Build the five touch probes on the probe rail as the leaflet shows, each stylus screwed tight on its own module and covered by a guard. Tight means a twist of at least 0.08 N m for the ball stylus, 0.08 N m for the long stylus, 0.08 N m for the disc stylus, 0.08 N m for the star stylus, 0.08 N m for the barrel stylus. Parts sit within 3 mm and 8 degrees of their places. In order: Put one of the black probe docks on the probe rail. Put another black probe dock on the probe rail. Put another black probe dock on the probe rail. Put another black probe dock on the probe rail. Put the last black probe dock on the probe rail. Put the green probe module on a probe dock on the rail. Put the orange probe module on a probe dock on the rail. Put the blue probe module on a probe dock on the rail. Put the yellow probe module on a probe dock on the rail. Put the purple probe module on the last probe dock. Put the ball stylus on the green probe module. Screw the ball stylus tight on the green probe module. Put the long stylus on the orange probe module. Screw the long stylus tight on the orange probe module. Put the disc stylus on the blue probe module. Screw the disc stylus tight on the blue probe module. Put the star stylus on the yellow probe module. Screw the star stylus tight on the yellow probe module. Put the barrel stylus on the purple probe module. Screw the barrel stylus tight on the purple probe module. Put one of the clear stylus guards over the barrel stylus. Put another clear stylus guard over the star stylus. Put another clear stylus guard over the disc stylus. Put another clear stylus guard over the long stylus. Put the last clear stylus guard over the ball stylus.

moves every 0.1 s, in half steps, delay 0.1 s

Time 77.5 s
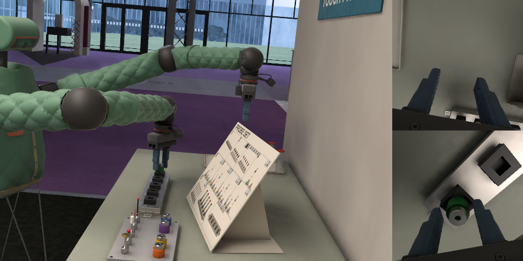C510 R477617690500600500444500417041e428548574 L550571706500600500496500400046e469524805

R502436448
R503446421e463486447
R506462398e453492435
R504474392
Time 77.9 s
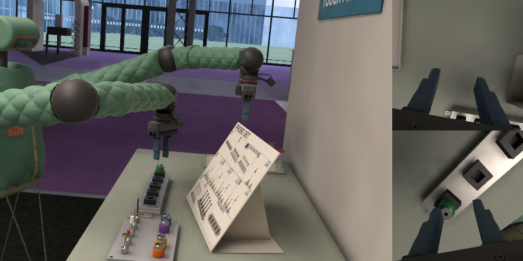C510 R478605680500600500444500417041e422543567 L550571706500600500496500400046e470524805

R504486389
R507490387
R507494390
R506496388e448514441
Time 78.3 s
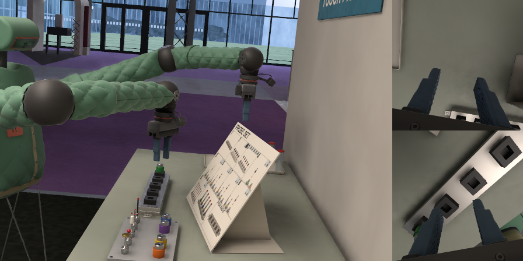C510 R479602658500600500444500417041e410544551 L550571706500600500496500400046e469524805

R504498387
R504500389
R504504387
R506504388e454522458
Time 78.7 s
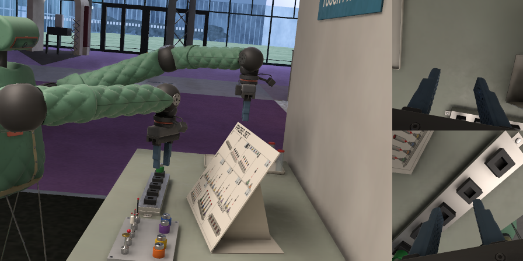C510 R481602634500600500444500417041e397546539 L550571706500600500496500400046e469524805

R507506387e454518462
R507504387e452518462
R504508387e454522465
R506508388e457522468
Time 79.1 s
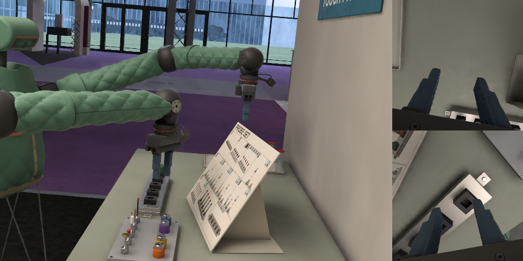C510 R482604611500600500444500417041e385549529 L550571706500600500496500400046e469525805

R507510387e463524473
R505510391e466522476
R504510389e468520479
R505512391e473522483
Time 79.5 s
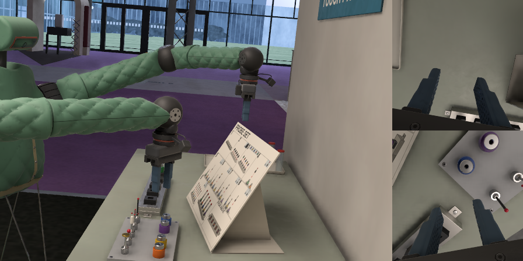C510 R484606588500600500444500417041e375553522 L550570706500600500496500400046e469524805

R507512390e475520484
R507514390e480518488
R507512393
R506514388
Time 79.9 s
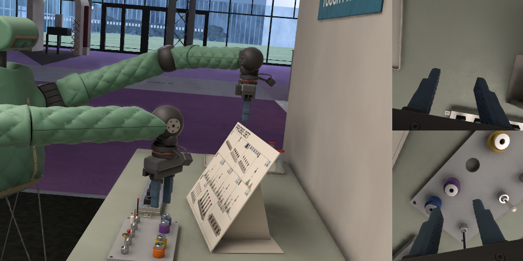C510 R485609565500600501444500417041e367556518 L550570706500600500496500400046e469524805

R507514393
R505516394
R503514411e499512498
R502512429
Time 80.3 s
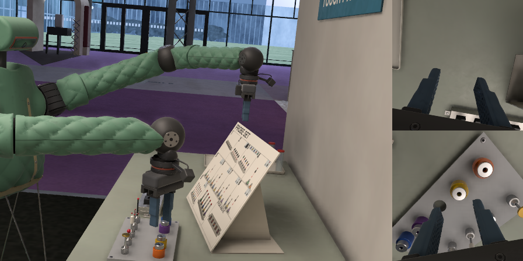C510 R486613542500600501444500417041e362559515 L550570706500600500496500400046e469525805

R503506452
R500504472
R500498487
R500496497
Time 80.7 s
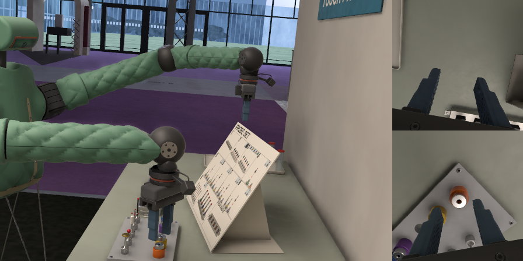C510 R487616530500600501444500417041e360560515 L550570706500600500496500400046e469524805

hold
hold
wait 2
R498496504
R499496506
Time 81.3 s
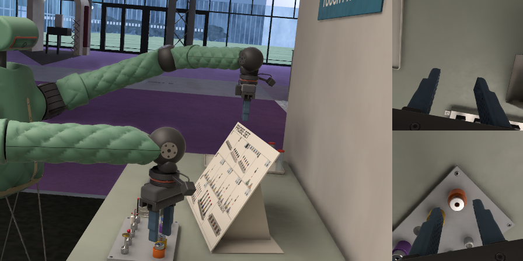C510 R487616530500600500444500417041e360560515 L550570706500600500496500400046e469524805

hold
hold
hold
R498512501
R498528501499500498500
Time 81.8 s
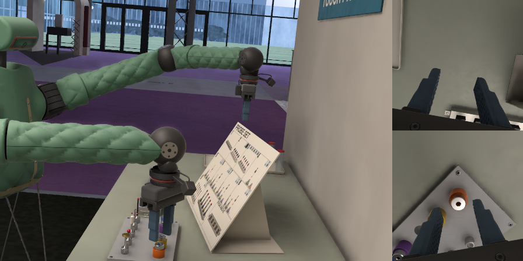C510 R487616530500600500444500417041e361560515 L550570706500600500496500400046e469524805

R497542500
R498540501
R498528501
R498514501
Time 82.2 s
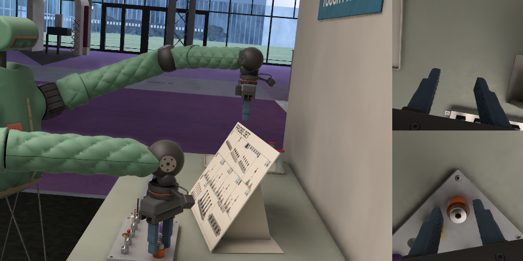C510 R487624530500600500444500417041e360563514 L550571706500600500496500400046e469525805

hold
hold
R497496502500500500460
hold
hold
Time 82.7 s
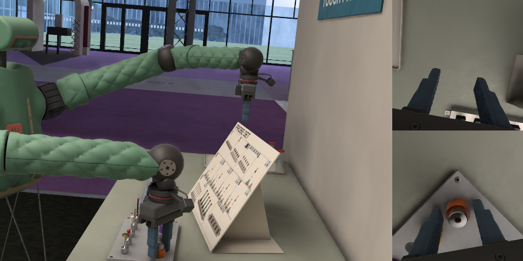C510 R487626530501600500444500417041e360564514 L550570706500600500496500400046e469524805

hold
R498494501
R498482501
R500466503
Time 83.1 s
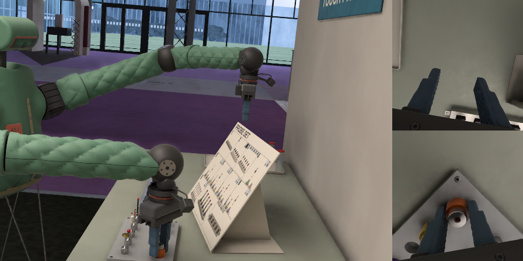C510 R487626530500600500444500417028e360564514 L550570706500600500496500400046e469524805

R499440508e517478509
R496422521
R494418551
R492430580
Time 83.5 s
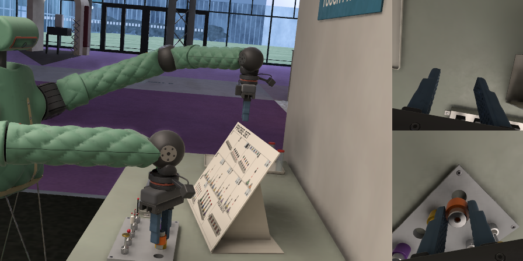C510 R487616531501600500444500417028e360560515 L550570706500600500496500400046e469524805

R491450601
R492462611e538480519
R490476616
R489482618
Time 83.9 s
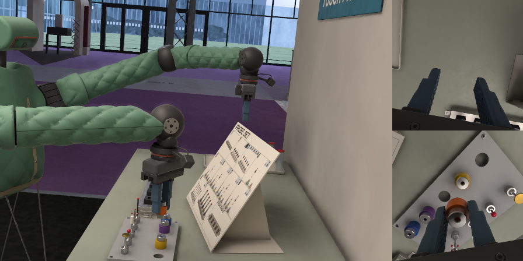C510 R486605550501600499444500417028e363555516 L550571706500600500496500400046e469524805

R488490617
R488492617e550494524
R488496617e552492527
R488498620e558496531
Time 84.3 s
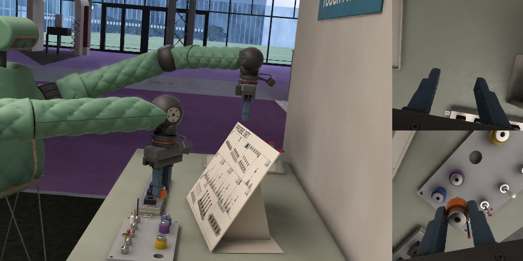C510 R484603574501600499444500417028e369553519 L550571706500600500496500400046e470524805

R487502618e559498532
R488504617e561496535
R488506614e564498539
R488508617e568500543
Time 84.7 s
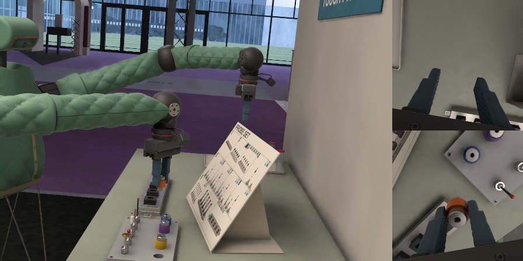C510 R482603599500600499444500417028e379550525 L550570706500600500496500400046e470524805

R488508614e566502545
R487508615e571504551
R488510614e570502552
R487512615e570502556
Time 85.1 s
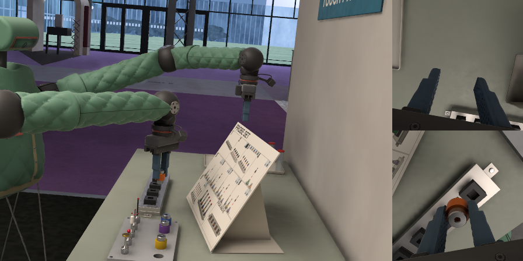C510 R480606623500600499444500417028e391549533 L550571706500600500496500400046e469525805

R487512615e571504561
R487512612e570508562
R489514611e570506569
R488516610
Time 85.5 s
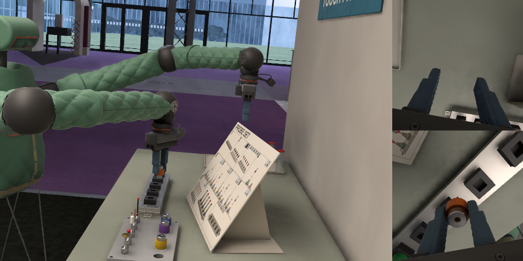C510 R479609647500600499444500417028e405547545 L550571707500600500496500400046e470524805

R489514596
R489510580
R492506555
R493502533
